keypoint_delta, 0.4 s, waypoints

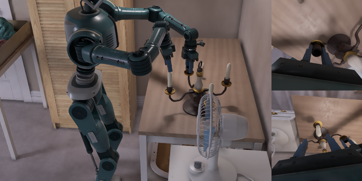R 134 829 1497, 17 99 2, -14 0 99, 64. L 268 961 1692, 0 100 0, 33 0 -94, 29. Base. Camera 1940, -2 54 84, 100 3 0

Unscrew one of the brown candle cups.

R499501500500499500500499500 L499499501527501530476501471 B500500500
